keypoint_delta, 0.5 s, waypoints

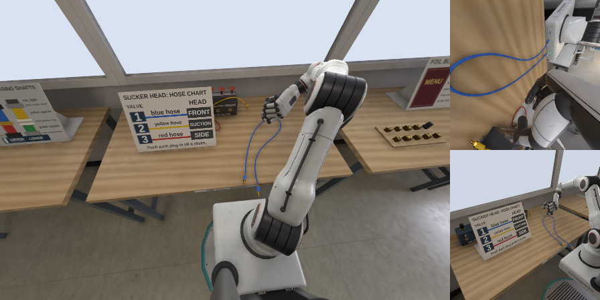R 204 560 638, -73 54 41, -26 33 -91, 19, tips 24 38 155, 24 95 157, 9 62 105, -14 57 94, -31 55 85. Base. Camera 1518, 0 83 56, 100 0 0

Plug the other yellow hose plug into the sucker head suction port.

R444584601503451533491450548t500500500i500500500m500500500r500500500l500500499 B500500500
